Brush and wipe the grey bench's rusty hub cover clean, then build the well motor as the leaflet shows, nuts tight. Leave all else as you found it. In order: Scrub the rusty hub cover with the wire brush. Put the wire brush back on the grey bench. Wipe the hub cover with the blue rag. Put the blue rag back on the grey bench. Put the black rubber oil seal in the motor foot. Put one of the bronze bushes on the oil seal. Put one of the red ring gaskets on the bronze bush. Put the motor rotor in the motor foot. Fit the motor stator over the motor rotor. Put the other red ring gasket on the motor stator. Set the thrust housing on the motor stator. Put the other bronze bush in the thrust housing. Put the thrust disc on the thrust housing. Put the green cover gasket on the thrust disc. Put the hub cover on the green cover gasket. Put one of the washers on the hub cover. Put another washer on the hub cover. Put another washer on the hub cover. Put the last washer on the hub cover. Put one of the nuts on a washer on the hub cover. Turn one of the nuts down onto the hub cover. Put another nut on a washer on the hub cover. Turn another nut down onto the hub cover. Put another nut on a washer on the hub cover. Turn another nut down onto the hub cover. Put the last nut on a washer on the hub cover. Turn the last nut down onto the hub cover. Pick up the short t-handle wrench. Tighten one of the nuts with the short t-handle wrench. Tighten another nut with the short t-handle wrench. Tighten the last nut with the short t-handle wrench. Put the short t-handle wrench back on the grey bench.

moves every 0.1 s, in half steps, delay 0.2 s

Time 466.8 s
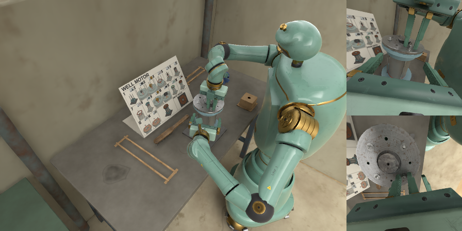C545 R548680448499600500591501459017e564645515 L543688438526512596597501474109e575686331

R502500501500414500500
R502498501500398500500
R500498500500388500500
R500498500499384502500e502478504
R502498501500384500500e504482505
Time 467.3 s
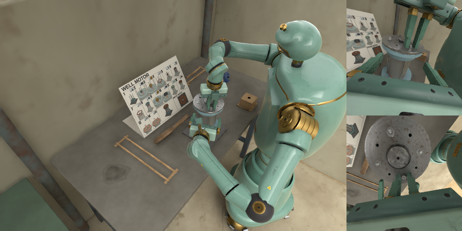C545 R547680448500600499596500529017e565639516 L543688438526512596597501474109e575686331

R503498500500386500500
R501498498500386500500
R503500500498384499500
R500498500498384499500
R500498500500384500500
